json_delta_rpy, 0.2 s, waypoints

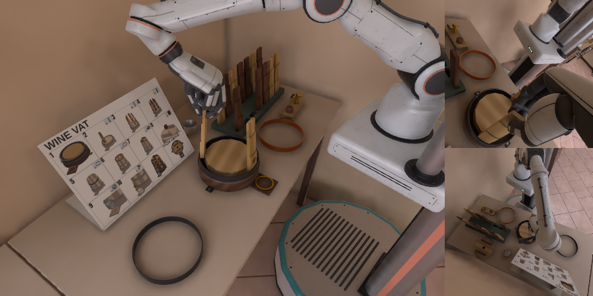R 492 396 1008, 1 2 -100, -77 -64 -2, 5, tips 22 52 176, 34 78 178, 11 77 178, -14 61 79, -31 59 72. Camera -69 865 1533, 53 -51 -68, -69 -72 0

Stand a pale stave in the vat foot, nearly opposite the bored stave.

{"arm": {"position": {"x": 0.0, "y": 0.0, "z": -10.0}, "rotation": {"roll": 0.0, "pitch": -0.1, "yaw": -0.3}, "grip": 0.00, "thumb": {"thumb_x": 3.6, "thumb_y": 35.2, "thumb_z": -14.2}, "index": {"index_x": -3.9, "index_y": -15.9, "index_z": -6.3}, "middle": {"middle_x": -3.3, "middle_y": -18.9, "middle_z": -10.0}, "ring": {"ring_x": -0.5, "ring_y": -0.1, "ring_z": 0.0}, "little": {"little_x": 0.7, "little_y": -0.1, "little_z": 0.1}}}
